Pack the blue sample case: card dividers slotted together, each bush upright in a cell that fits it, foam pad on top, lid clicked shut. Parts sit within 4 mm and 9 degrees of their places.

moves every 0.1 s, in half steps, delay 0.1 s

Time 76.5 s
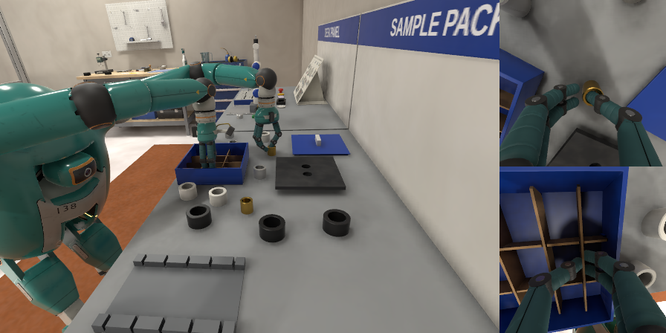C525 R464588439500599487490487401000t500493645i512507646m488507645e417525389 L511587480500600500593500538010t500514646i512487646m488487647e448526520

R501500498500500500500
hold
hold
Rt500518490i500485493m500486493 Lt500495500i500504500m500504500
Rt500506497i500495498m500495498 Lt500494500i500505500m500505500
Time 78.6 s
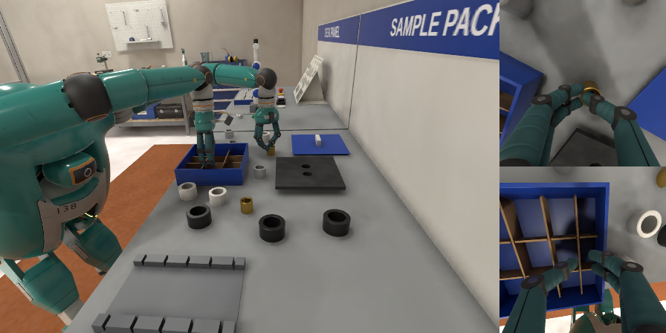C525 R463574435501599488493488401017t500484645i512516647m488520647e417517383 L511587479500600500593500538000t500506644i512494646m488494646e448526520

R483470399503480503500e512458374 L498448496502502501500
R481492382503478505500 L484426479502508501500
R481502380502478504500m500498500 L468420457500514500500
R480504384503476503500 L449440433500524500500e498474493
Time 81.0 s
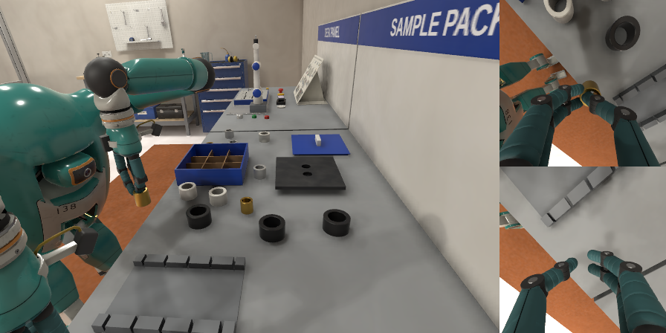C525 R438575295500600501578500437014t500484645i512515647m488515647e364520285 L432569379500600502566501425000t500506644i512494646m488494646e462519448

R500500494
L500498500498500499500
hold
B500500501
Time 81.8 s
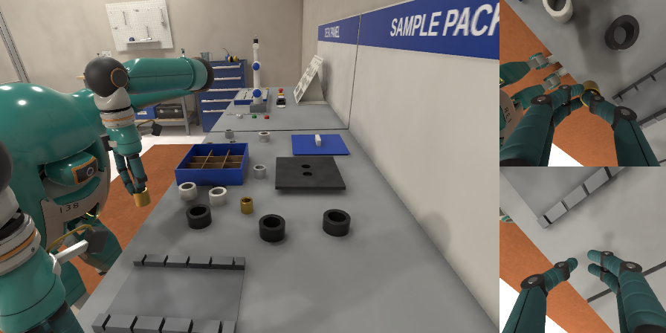C525 R444575297500600500581500442014t500484645i512515647m488515647e368520285 L434569381500600501568501427000t500506644i512494646m488494646e462519448

B514506558
B516507566
B517507571
B518508574
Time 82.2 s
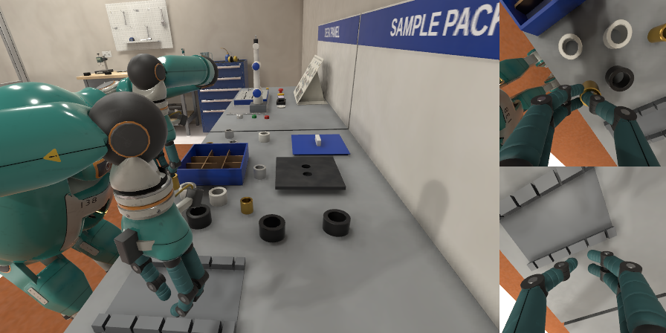C525 R476575321500600500591500460014t500484645i512515647m488515647e406520294 L448569401499600501582501442000t500506644i512494646m488494646e462519474

B518508574
B517507570
B515506564
B513505555
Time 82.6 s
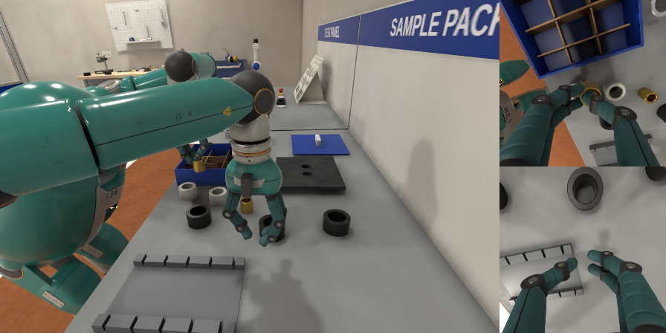C525 R502575352500600500598500480014t500484645i512515647m488515647e440520311 L459569424499600500592501461000t500506644i512494646m488494646e456519498

B511504544
B508503531
B504502516
hold
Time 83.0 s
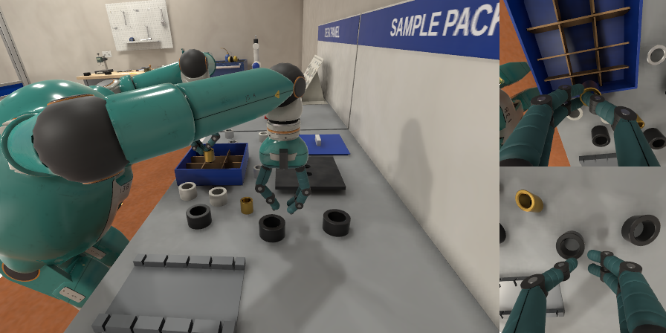C525 R513575368500600500599500490014t500484645i512515647m488515647e454520321 L462569436499600500595501470000t500506644i512494646m488494646e452519509

hold
hold
hold
hold
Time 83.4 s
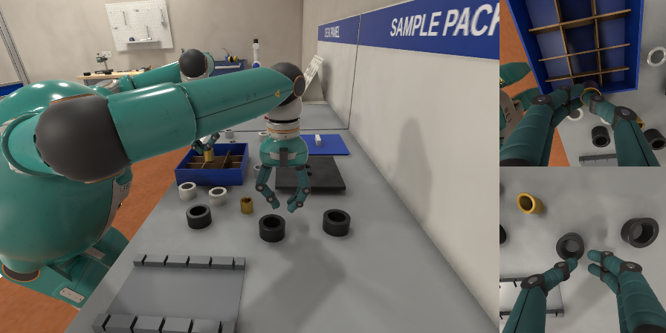C525 R512575368500600500599500489014t500484645i512515647m488515647e454520321 L462569435499600500595501470000t500506644i512494646m488494646e452519509

hold
hold
R499506502 L499504502
R499510504 L497508503
R499512504 L496510505
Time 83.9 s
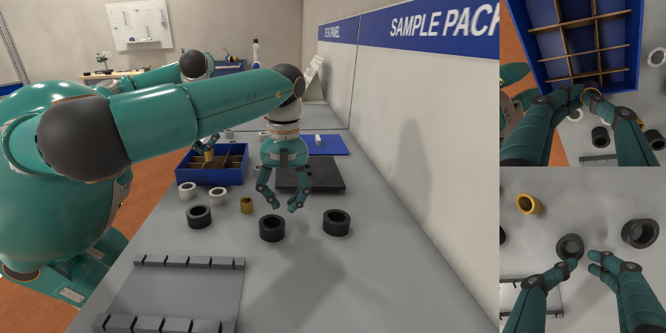C525 R512575368500600500599500489014t500484645i512515647m488515647e454520321 L461570435499600500595501470000t500506644i512494646m488494646e452519509

R497510503 L497506503
R499506502 L499504502
hold
hold
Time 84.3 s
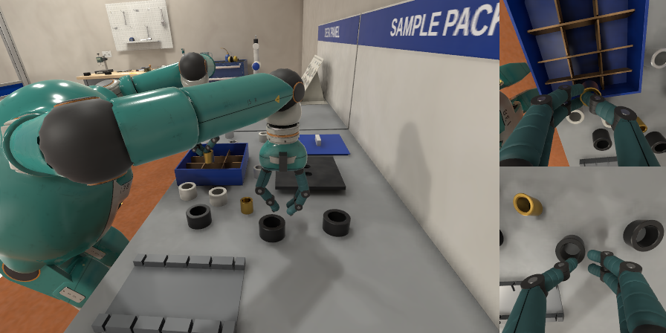C525 R512577368500600500599500489014t500484645i512515647m488515647e454521321 L461571436499600500595501470000t500506644i512494646m488494646e452520510

hold
R500508500t500498500i500502500m500502500 L500512497500500503500
R499516502 L498524493502500504500
R500522503 L498528490
R500522503 L499526489502500501500
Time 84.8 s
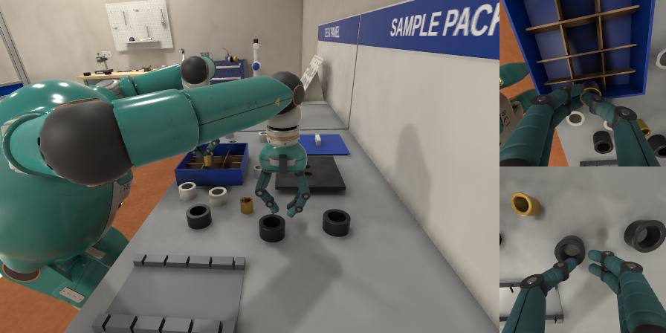C525 R512579369500600500599500489017t500482645i512516647m488516647e454521321 L461574435497600501595503470000t500506644i512494646m488494646e453522509

R500520500 L500526494
R500516500 L500526497500500503500
R500514500 L504522498502500510500
R500514500 L511518499506500518500
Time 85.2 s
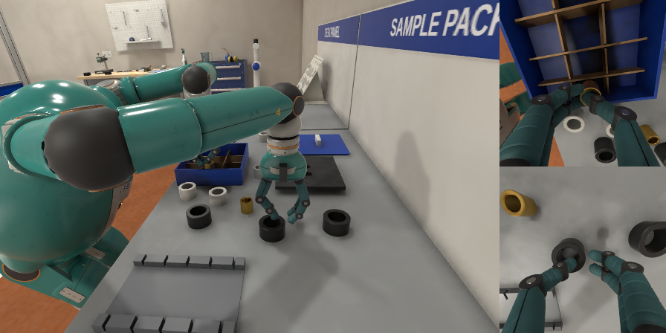C525 R512583369500600500599500489018t500482645i512517647m488517647e455523321 L461580434496600502595504470000t500506644i512494646m488494646e454525507

R500516497 L513518500508500525500
R500516497 L510518498506500524500
R500512500 L507512498504500517500
R499508502 L504506498504500511500
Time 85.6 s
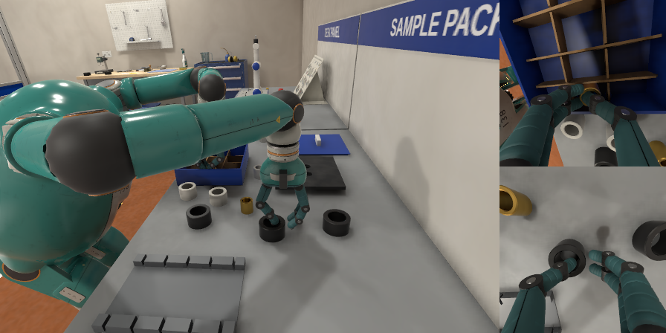C525 R512587369500600500599500489018t500482645i512517647m488517647e455524320 L463584434479597507593522471000t500506644i512494646m488494646e456530502

R500504500 L503502500
R500502500
hold
hold
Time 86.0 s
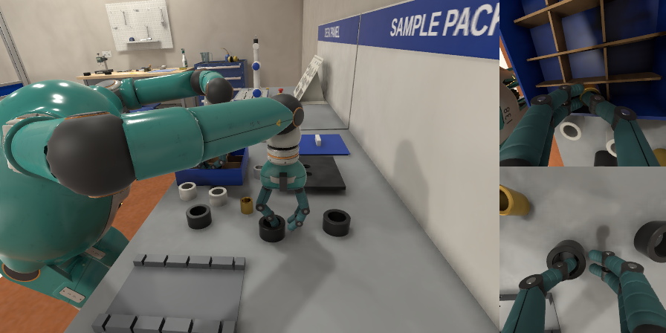C525 R512587369500600500599500489018t500482645i512517647m488517647e455524320 L463585434475597508592526471000t500506644i512494646m488494646e456531501

hold
Rt500504500i500494500m500495500 L500500500t500488494i500510496m500509496
Lt500501500i500501500m500501500
Rt500504500i500494500m500495500 Lt500501500i500499500m500499500
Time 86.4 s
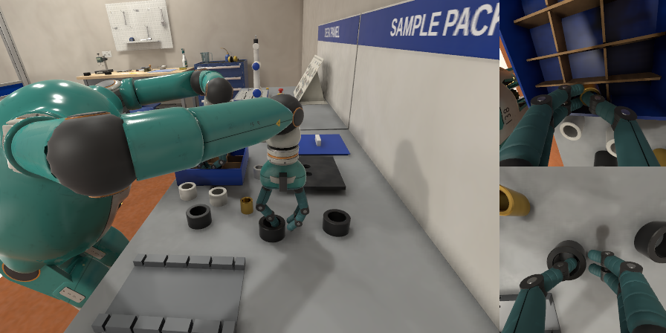C525 R512588369500600500599500489012t500485645i512513647m488514647e455524320 L463585434476597508592526471000t500508645i512494646m488493646e456531501

Rt500504501i500494500m500495500 Lt500502500i500497500m500497500
Rt500504501i500494500m500495500 Lt500502500i500496500m500496500
Rt500505500i500494500m500495500 Lt500503500i500496500m500496500
Rt500505498i500495498m500496499
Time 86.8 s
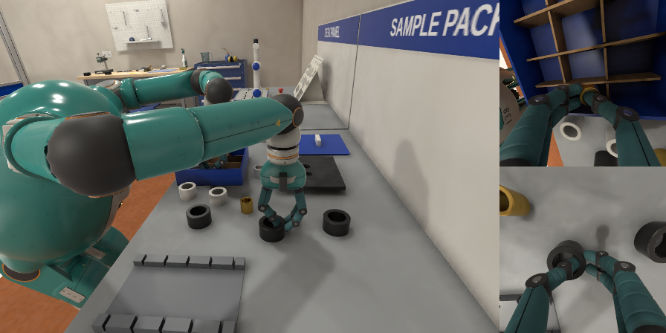C525 R512587369500600500599500489004t500488647i512509648m488510647e455524320 L463585434476597508592526471004t500511645i512490646m488489646e456531501

Rt500515492i500488493m500489494 Lt500502500
Rt500524486i500481489m500482490
Rt500526485i500480489m500480490 Lt500501499
hold
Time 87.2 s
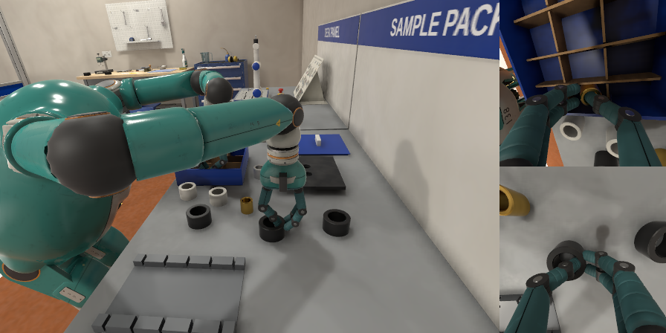C525 R512588369500600500599500489001t500490645i512507646m488509646e455524320 L463585434476597508592526471007t500512644i512488646m488488646e456531501

Ri500480490
Rm500480490 L500492500t500501500
L499478502
R500498500 L500462506
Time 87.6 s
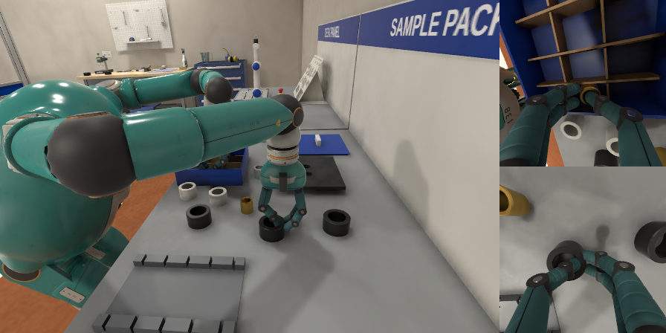C525 R512588369500600500599500489001t500490645i512507646m488509646e455524320 L463583434475597508592526471007t500512644i512488646m488488646e456530501

R500494500 L504446511t500501501i500499500
R500480500 L510446529500498497500t500501501m500499500e487446525
R500458500 L516458555501496496500t500501501i500498500e481450547
R494436513 L521474575500496494500t500501501m500498500e478470563
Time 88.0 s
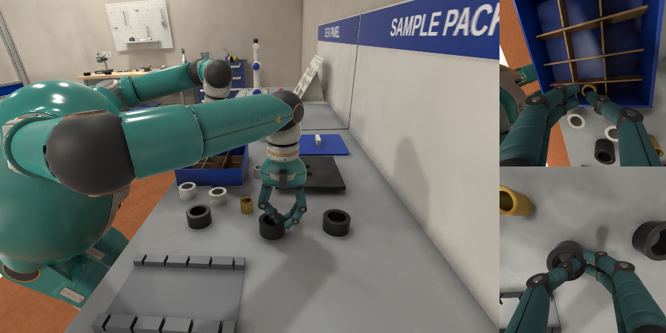C525 R512583369500600500599500489001t500490645i512507646m488509646e455523320 L465572440478597508593524473010t500514645i512487646m488487646e453521506

R483422536 L523486582500494494500e478492570
R467430564500498500500 L524492583498494493500t500501500e475496570
R450458591 L524498583498496493500
R445482605e525482539 L526498584501496493500
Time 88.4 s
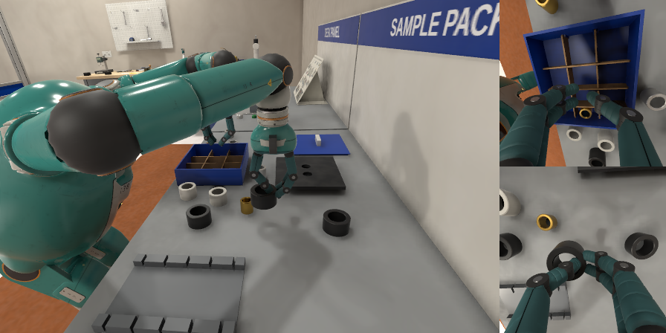C525 R505570381501600500600499490001t500490645i512507646m488509646e457518324 L470570458482598505595519476012t500515645i512486646m488486646e448519522

R441496610500500500500 L527500586501494493500
R441502610 L527502586500494494500
R441504610500500500500 L526504584498496493500
R441502610 L524500583498496493500
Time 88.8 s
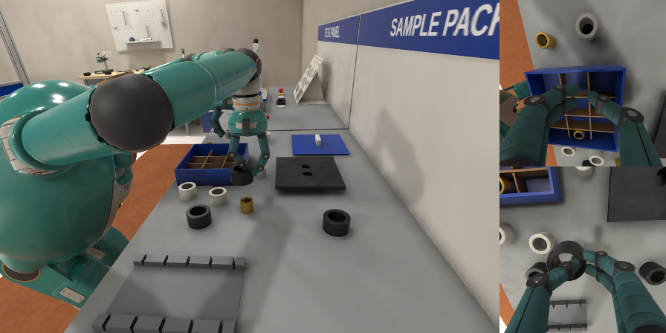C525 R493570405501600500600499490001t500490645i512507646m488509646e464516336 L476570476487599504597514479012t500515645i512486646m488486646e440520534

R441500610e531484578 L524500583498494493500
R441500610501498498500 L524500583499494492500
R441500610 L524500583501494493500
R441502610 L524500583500496494500
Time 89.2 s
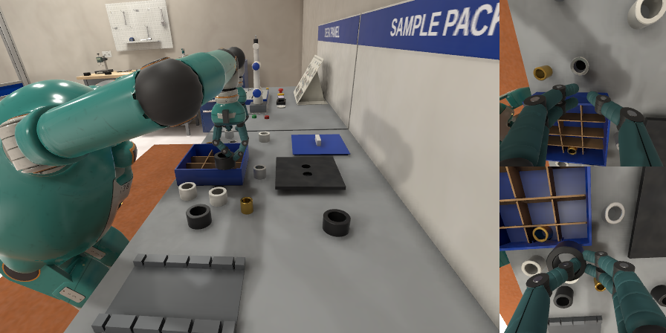C525 R480570429502600500600498491001t500490645i512507646m488509646e470514355 L482570494492600502598509484012t500515645i512486646m488486646e433521544

R443504609 L526500584498496493500
R440506609500500500500 L526500584498494493500
R440504609e497488610 L524500580498494493500
R442502606501500498500 L522500573498496493500
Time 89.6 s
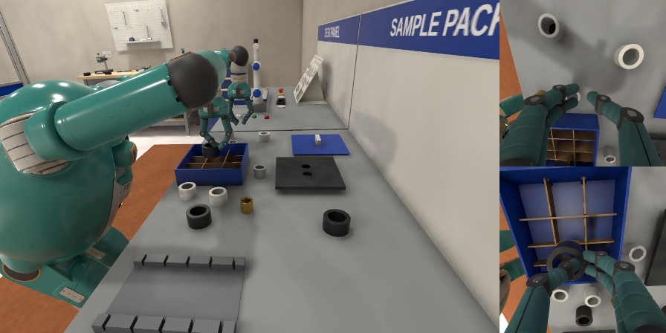C525 R469571450502600499600498491001t500490645i512507646m488509646e473513372 L487570510496600501599504487012t500515645i512486646m488486646e427522549

R448502600 L518500562500496494500
R456500583501500498500 L514500546501496496500
R469500558 L508500531
R483500533 L506498518500500497500
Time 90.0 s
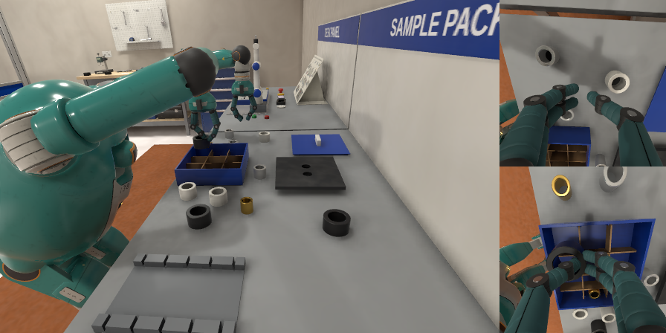C525 R458571469503600499600497491001t500490645i512507646m488509646e469512394 L490570522499600500599501489012t500515645i512486646m488486646e423523553

L502500507
hold
hold
R500500500
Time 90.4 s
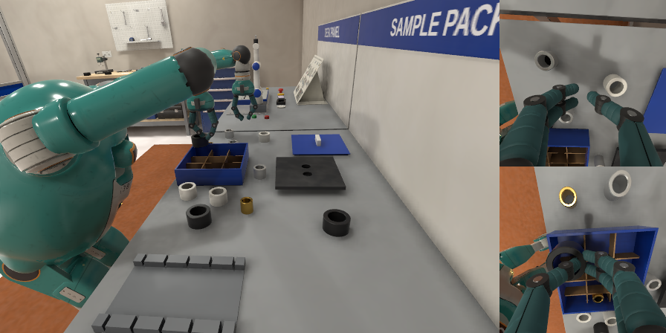C525 R457571472503600500600497491001t500490645i512507646m488509646e468512399 L491570524500600500599500489012t500515645i512486646m488486646e423523553

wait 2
R502514501
R502528501499498502500
R498532506
R494528508500500500500
